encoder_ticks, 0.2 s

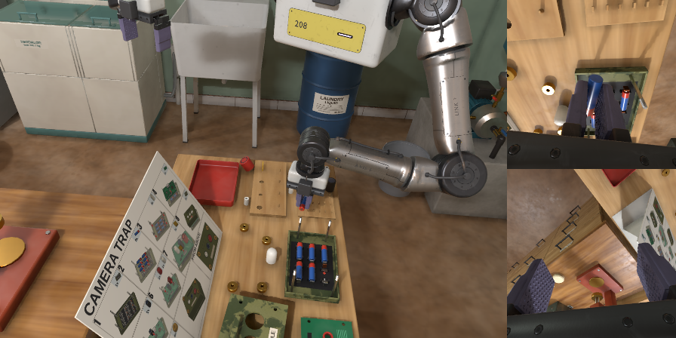R joints 68 59 -48 124 94 -115 62, 409 -300 472, 0 0 -100, 0 100 0, 94. L joints 23 32 -65 120 35 -98 84, 313 110 114, 0 0 -100, -24 97 0, 13. Torso joints 506. Base. Camera 1013 372 803, -67 -40 -63, -55 84 4
2827,2723,1499,3464,3117,739,2753,94,2314,2414,1312,3410,2446,928,3003,13,506,0,0,2048

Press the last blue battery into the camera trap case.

2827,2723,1499,3464,3117,739,2753,94,2384,2463,1262,3403,2507,979,2736,9,506,0,0,2048
